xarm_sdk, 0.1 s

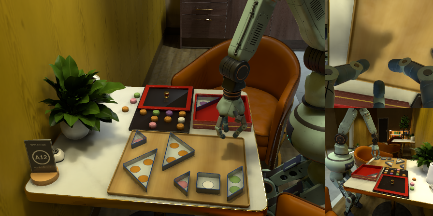R 267 213 841, 0 -1 -100, 99 -12 0, 32, tips 0 -24 147, 21 12 146, -21 12 146. Base. Camera 184 1243 1538, 26 -82 -50, -96 -29 -2
arm.set_servo_cartesian([267.4, 212.7, 841.2, 179.8, 0.4, 82.9])
arm.set_gripper_position(194)
arm.move_thumb(0.0, -24.3, 146.6)
arm.move_index(20.9, 12.3, 146.5)
arm.move_middle(-20.8, 12.3, 146.5)
base.move(0.0, 0.0, 0.0)

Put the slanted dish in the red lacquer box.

arm.set_servo_cartesian([248.7, 258.2, 841.2, 180.0, 0.0, 86.9])
arm.set_gripper_position(197)
arm.move_thumb(0.0, -24.4, 146.6)
arm.move_index(20.7, 12.3, 146.5)
arm.move_middle(-20.6, 12.3, 146.5)
base.move(-0.2, 0.0, 0.0)
